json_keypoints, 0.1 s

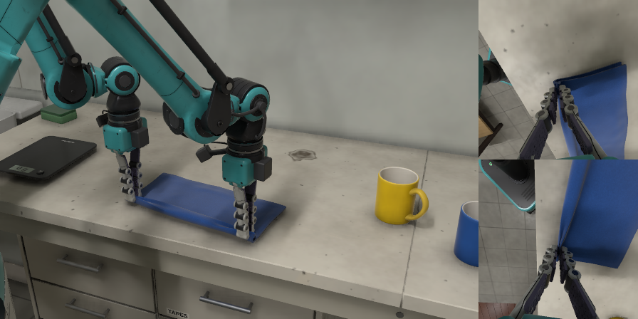R 536 -29 32, 0 0 -100, 81 59 0, 6. L 372 198 32, 0 0 -100, 81 59 0, 6. Camera 189 -809 582, 36 83 -43, 92 -40 -1
{"right": {"points": [536.2, -29.0, 152.1, 526.0, -36.5, 32.1, 546.9, -21.3, 32.2]}, "left": {"points": [371.1, 198.2, 152.1, 382.1, 205.9, 32.1, 361.2, 190.5, 32.0]}}

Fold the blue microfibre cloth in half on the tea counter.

{"right": {"points": [536.0, -29.0, 155.5, 518.4, -41.8, 35.5, 553.9, -16.0, 35.6]}, "left": {"points": [370.8, 198.1, 156.0, 389.1, 211.2, 36.1, 353.6, 185.1, 35.9]}}
